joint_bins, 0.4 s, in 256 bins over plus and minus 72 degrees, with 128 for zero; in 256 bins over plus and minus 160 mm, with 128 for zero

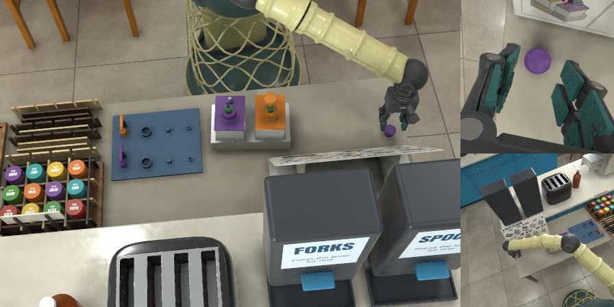R joints 119 -14 50 62 -40 -68 68, 798 303 870, 1 1 -100, -22 -98 -1, 49. Torso joints 480. Camera 1510 -271 2289, -45 5 -89, 21 98 -5

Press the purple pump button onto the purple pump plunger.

125 127 125 128 128 133 128 110 128
